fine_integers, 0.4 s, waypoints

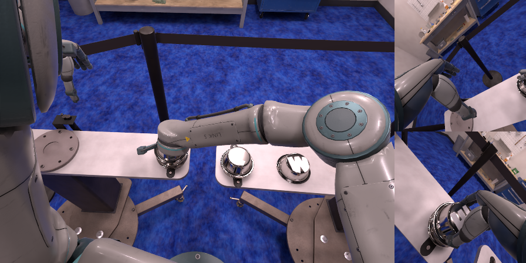R 461 224 77, 0 0 -100, 87 50 0, 82, tips 15 -1 123, 24 96 121, 6 96 123, -8 29 65, -17 31 57. L 429 418 335, 0 0 -100, -94 -33 0, 93, tips 15 10 122, 21 -103 119, 4 -105 123, -13 -106 119, -28 -102 98. Camera 119 21 696, 55 17 -81, 29 -96 0
46110,22375,7749,15692,27199,37,8163,1528,-62,12285,2379,9569,12130,571,9634,12340,-782,2870,6477,-1729,3099,5705,42927,41806,33533,-25609,18184,-4,9310,1496,972,12202,2128,-10339,11906,401,-10490,12291,-1257,-10562,11937,-2829,-10152,9841

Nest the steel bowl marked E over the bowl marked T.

46125,22363,8139,15703,27198,28,6663,1693,3249,12006,2261,8081,12314,583,8074,12273,-783,2870,6281,-1684,3100,5736,42914,41803,33534,-25608,18183,-3,9310,1496,972,12202,2128,-10339,11906,401,-10490,12291,-1258,-10562,11937,-2829,-10152,9841
